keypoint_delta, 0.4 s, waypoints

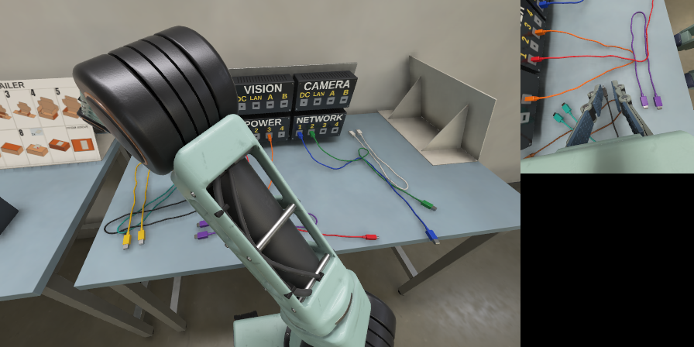R -158 444 436, 56 82 16, 29 -1 -96, 23. Base. Head -8 45. Camera 558, 0 71 71, 100 0 0

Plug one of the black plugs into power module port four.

R500500500 B510533500 E500501
